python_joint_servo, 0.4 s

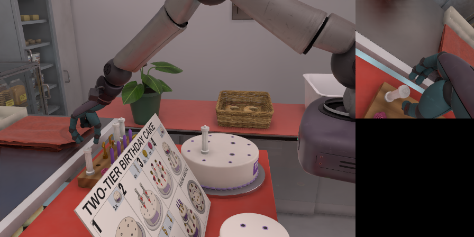R joints -6 63 -5 66 34 17 -38, 754 73 154, 0 -1 -100, 97 24 0, 38, tips 15 20 124, 24 74 125, 6 74 125, -10 40 66, -21 39 60. Torso joints 866. Base. Camera 107 727 539, 43 -83 -35, -89 -45 -2
arm.servo_j([-0.102, 1.097, -0.088, 1.148, 0.585, 0.303, -0.662])
arm.gripper.move(0.038)
arm.move_thumb(0.015, 0.020, 0.124)
arm.move_index(0.024, 0.074, 0.125)
arm.move_middle(0.006, 0.074, 0.125)
arm.move_ring(-0.010, 0.040, 0.066)
arm.move_little(-0.021, 0.039, 0.060)
torso.move(0.866)
base.move(0.000, 0.000, 0.000)

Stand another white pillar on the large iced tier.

arm.servo_j([-0.102, 1.117, -0.086, 1.121, 0.583, 0.306, -0.661])
arm.gripper.move(0.039)
arm.move_index(0.024, 0.075, 0.125)
arm.move_little(-0.022, 0.039, 0.059)
